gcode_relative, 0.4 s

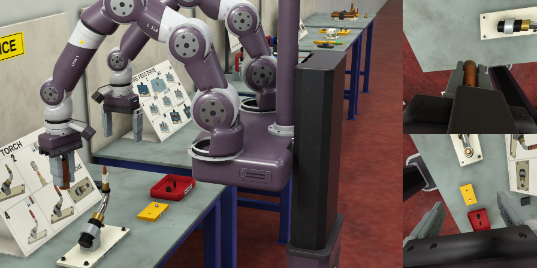R 434 -44 1093, 0 1 -100, 99 -13 0, 94. L 425 281 1084, 0 0 -100, -30 -95 0, 25. Base. Camera -404 1474 1668, 34 -88 -32, -93 -36 -1

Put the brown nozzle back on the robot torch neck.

T1 G91 G1 X-17.9 Y-71.4 Z9.9 A0.0 B-0.3 C15.8 S94.0
T2 G91 G1 X6.2 Y-45.6 Z0.5 A0.0 B0.0 C0.0 S0.0
